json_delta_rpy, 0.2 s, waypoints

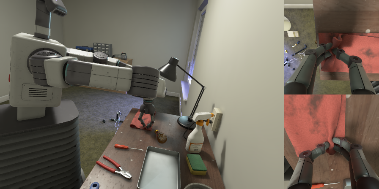R 566 -229 784, 3 -2 -100, 70 -71 3, 8, tips 0 -14 145, 12 11 147, -12 11 147. L 710 -73 799, 11 -9 -99, -74 -67 -2, 0, tips 0 9 146, 12 -5 147, -12 -6 147. Camera 49 -885 1297, 54 77 -35, 83 -54 9

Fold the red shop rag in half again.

{"right": {"position": {"x": -1.5, "y": 1.6, "z": -0.1}, "rotation": {"roll": -0.1, "pitch": -0.4, "yaw": 0.0}, "grip": 0.00, "thumb": {"thumb_x": 0.0, "thumb_y": 4.4, "thumb_z": 0.0}, "index": {"index_x": 0.0, "index_y": -5.1, "index_z": -0.9}, "middle": {"middle_x": 0.0, "middle_y": -5.0, "middle_z": 0.0}}, "left": {"position": {"x": 0.1, "y": 0.1, "z": 0.0}, "thumb": {"thumb_x": 0.0, "thumb_y": -30.1, "thumb_z": -18.1}, "index": {"index_x": 0.0, "index_y": 25.4, "index_z": -14.3}, "middle": {"middle_x": 0.0, "middle_y": 23.8, "middle_z": -13.1}}}
